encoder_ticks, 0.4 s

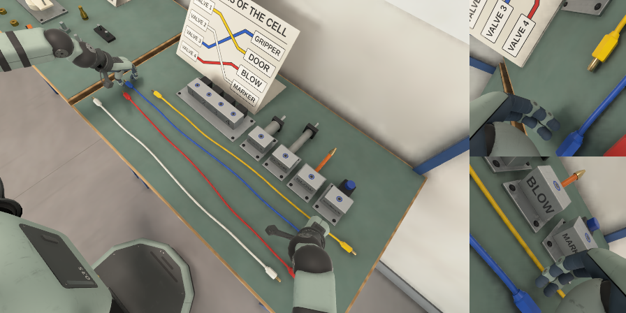R joints 116 58 55 101 50 18 -53, 557 -334 24, 0 -11 -99, 100 1 0, 30, tips 12 18 104, 20 60 105, 5 61 105, -9 34 56. L joints 126 68 42 91 43 6 -70, 543 458 26, -1 11 -99, -100 -3 1, 30, tips 13 -18 104, 20 -60 105, 5 -61 105, -8 -34 56. Torso joints 674. Base. Camera 292 -237 738, 37 26 -89, 68 -73 7
3367,2705,2673,3201,2614,2248,1444,30,12,18,104,20,60,105,5,61,105,-9,34,56,3478,2821,2525,3080,2542,2121,1253,30,13,-18,104,20,-60,105,5,-61,105,-8,-34,56,674,0,0,2048

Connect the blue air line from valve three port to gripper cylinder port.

3349,2698,2664,3192,2594,2254,1439,30,12,18,104,20,60,105,5,61,105,-9,34,56,3457,2819,2519,3078,2514,2128,1253,30,13,-17,104,20,-60,105,5,-61,105,-8,-34,56,674,0,0,2048
